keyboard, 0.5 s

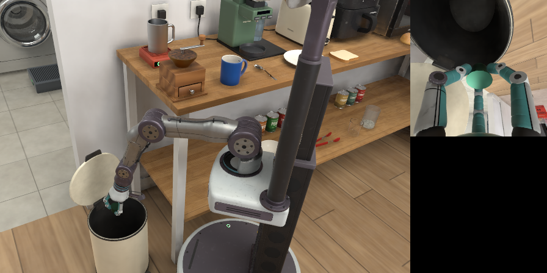R -284 1080 1000, -26 96 4, -51 -10 -86, 26, tips 0 -19 122, 18 11 122, -16 9 122. Camera 1530, 4 58 81, 100 -7 0

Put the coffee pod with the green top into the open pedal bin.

> f20 x14
